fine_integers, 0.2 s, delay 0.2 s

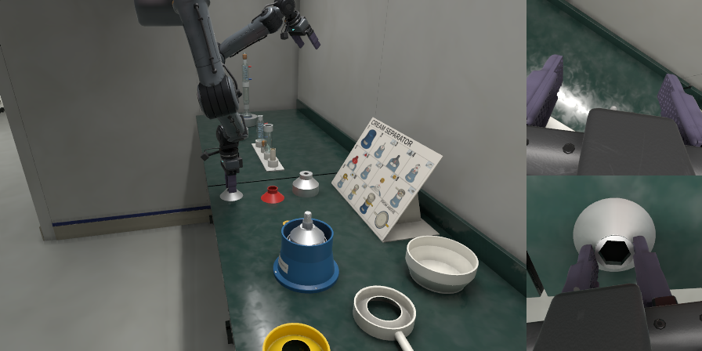R 156 -43 37, 0 0 -100, 11 -99 0, 36. L 574 334 501, 61 25 -75, 40 -92 2, 94. Base. Camera 18 -1290 642, 19 89 -41, 98 -21 -2
15569,-4332,3680,31363,1683,25,3644,57364,33428,50115,-27676,-5818,-10449,9400,0,0,0

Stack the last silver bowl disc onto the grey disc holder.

15526,-4310,4196,31361,1680,20,3433,57359,33430,50117,-27676,-5817,-10448,9400,1,-8,0
